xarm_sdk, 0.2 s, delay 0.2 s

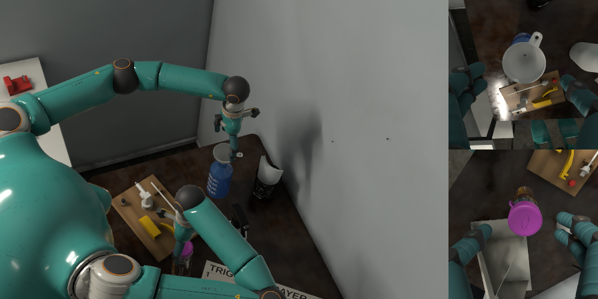R 309 -163 905, 0 0 -100, 85 53 0, 79, tips 0 -48 146, 12 48 147, -12 47 147. L 583 11 951, 1 -1 -100, -37 -93 0, 92, tips 0 55 146, 12 -54 147, -12 -54 147. Base. Camera -138 -643 2300, 42 39 -82, 78 -62 11
right.set_servo_cartesian([308.9, -162.5, 904.9, -179.9, -0.1, 122.0])
right.set_gripper_position(532)
right.move_thumb(0.0, -48.2, 145.9)
right.move_index(11.5, 48.3, 147.0)
right.move_middle(-11.5, 47.2, 146.5)
left.set_servo_cartesian([583.3, 10.6, 950.7, 179.9, -0.5, -21.9])
left.set_gripper_position(620)
left.move_thumb(0.0, 55.3, 145.7)
left.move_index(11.5, -53.8, 146.9)
left.move_middle(-11.5, -53.8, 146.9)
base.move(0.0, 0.0, 0.0)

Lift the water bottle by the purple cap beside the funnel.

right.set_servo_cartesian([309.4, -161.0, 874.2, -180.0, -0.2, 122.1])
right.set_gripper_position(454)
right.move_thumb(0.0, -40.6, 145.1)
right.move_index(11.5, 41.6, 146.7)
right.move_middle(-11.5, 41.3, 146.5)
left.set_servo_cartesian([583.4, 10.5, 950.6, 179.9, -0.5, -21.9])
left.set_gripper_position(624)
left.move_thumb(0.0, 55.6, 145.6)
left.move_index(11.5, -54.2, 146.8)
left.move_middle(-11.5, -54.2, 146.8)
base.move(0.0, -0.2, 0.0)
